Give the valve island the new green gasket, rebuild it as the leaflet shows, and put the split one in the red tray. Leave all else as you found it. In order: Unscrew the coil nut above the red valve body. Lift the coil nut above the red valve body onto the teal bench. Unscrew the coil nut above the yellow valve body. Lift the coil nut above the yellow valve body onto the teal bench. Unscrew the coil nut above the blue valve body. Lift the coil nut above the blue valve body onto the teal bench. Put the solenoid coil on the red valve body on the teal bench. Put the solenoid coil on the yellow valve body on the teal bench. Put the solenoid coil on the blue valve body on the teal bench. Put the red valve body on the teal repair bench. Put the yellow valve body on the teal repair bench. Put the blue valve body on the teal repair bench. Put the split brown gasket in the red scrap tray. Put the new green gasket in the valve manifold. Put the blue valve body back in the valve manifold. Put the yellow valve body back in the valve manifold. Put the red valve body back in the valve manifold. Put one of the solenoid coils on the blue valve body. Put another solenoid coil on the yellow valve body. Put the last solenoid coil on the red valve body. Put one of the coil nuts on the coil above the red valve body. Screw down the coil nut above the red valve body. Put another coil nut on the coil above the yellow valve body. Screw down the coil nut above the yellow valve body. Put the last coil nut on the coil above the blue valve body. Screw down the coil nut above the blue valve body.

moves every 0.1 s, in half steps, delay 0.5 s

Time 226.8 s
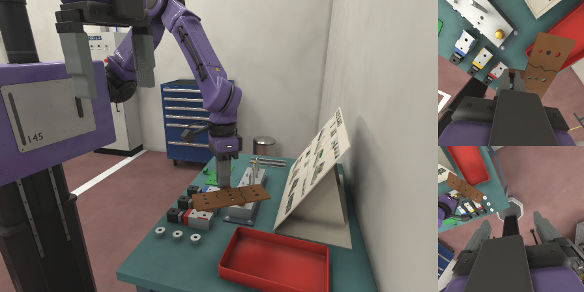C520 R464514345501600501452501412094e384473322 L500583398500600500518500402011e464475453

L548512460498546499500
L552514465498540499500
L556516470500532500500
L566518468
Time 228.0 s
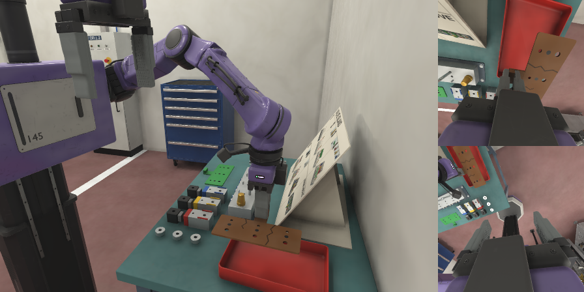C520 R464514345501600501452501412094e384473322 L523591377500600500464500407011e477501440

L500556500
L500548500
L500538500
L500528500
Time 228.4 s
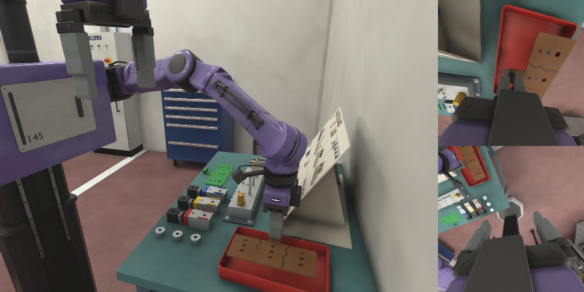C520 R464515345501600501452501412094e384473322 L529604375500600500464500407011e478518433

L499520502
hold
hold
L500502500
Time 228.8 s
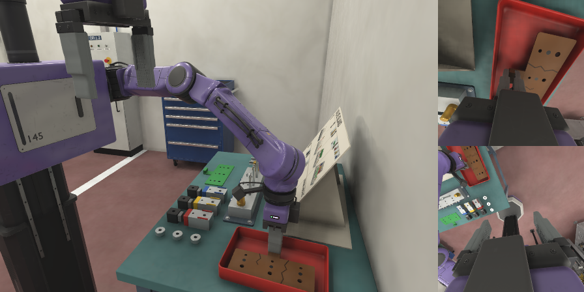C520 R464515345501600501452501412094e384473322 L529613374500600500465500406011e478524432

hold
hold
hold
L498500499500500500514
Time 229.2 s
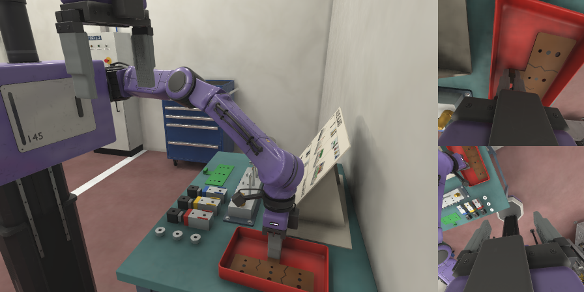C520 R464515345501600501452501412094e384473322 L529616375500600500465500406011e477526431

L498500499500500500511
hold
hold
hold
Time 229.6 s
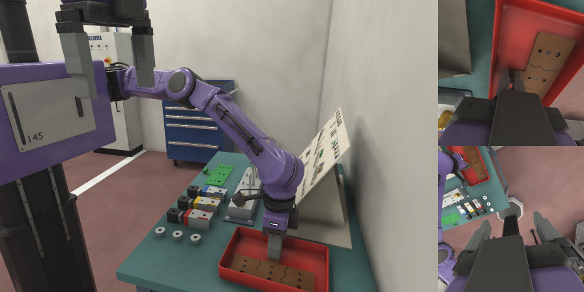C520 R464515345501600501452501412094e384473322 L529616375500600500465500406011e477527431

hold
L502488501
L502476501
L500456500
L498440499
L498420499
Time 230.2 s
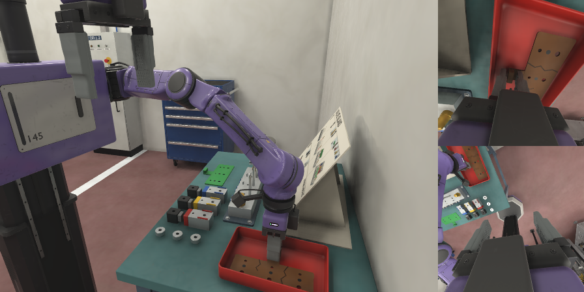C520 R464515345501600501452501412094e384473322 L529616375500600500465500406022e477527431

L496406503
L489392512e500416532
L475388525500500500504
L453406543500496500500
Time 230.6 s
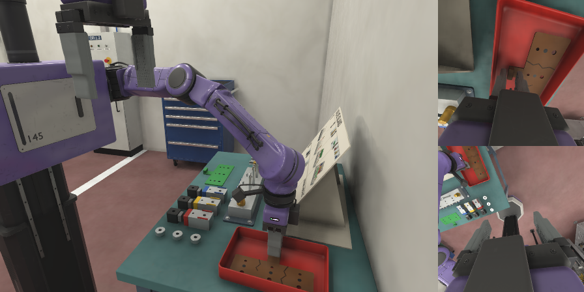C520 R464515345501600501452501412094e384473322 L529611374500600500465500406022e478524432

L433430559500488500500
L418458569501476503500
L412476575501464503500e469404563
L410486578501456503500
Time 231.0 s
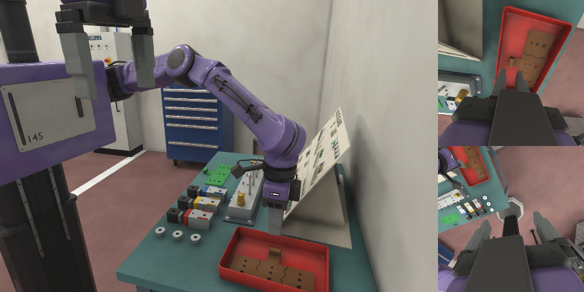C520 R464515345501600501452501412094e384473322 L527593376501600499465500406026e478508437

L409488580501452503500
L413490582502452501500
L415492585502452501500e449432547
L423492592502452501500
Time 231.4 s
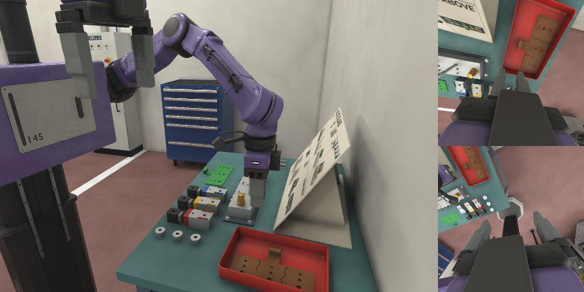C520 R464514345501600501452501412094e384473322 L517584384501600499472499404026e475493445

L431494599501452503500
L441498605501452503500
L448502609501452503500
L461506611502450501500
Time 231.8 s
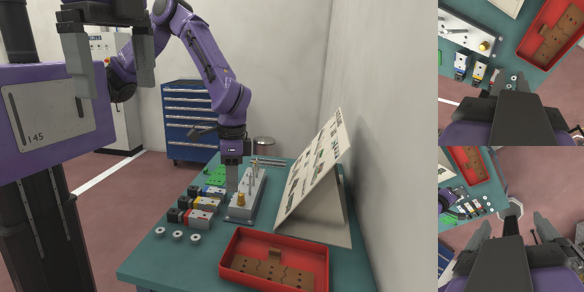C520 R464515345501600501452501412094e384473322 L501582399501600499502499400026e466476456

L470508614502450501500
L479510619502452501500e463478553
L485512620500452500500
L492512621500452500500
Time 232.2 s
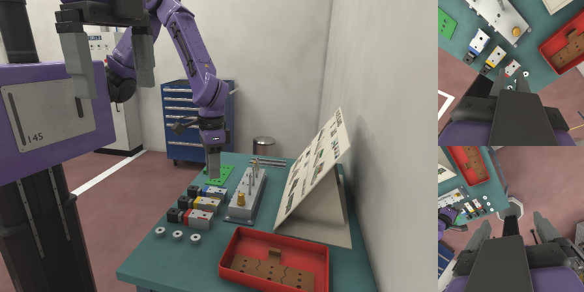C520 R464515345501600501452501412094e384473322 L492581413501600499525499403026e459469462

L494512621500452500500
L492512621502452501500
L491514623502452501500
L492514621502452501500e476492514
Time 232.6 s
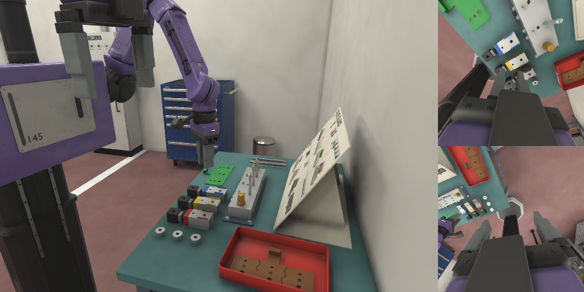C520 R464515345501600501452501412094e384473322 L488583432501600500551499414026e451463470

L494514621502452501500e484492500
L495516619503452499500
L495524614503454499500
L492540604503462499500
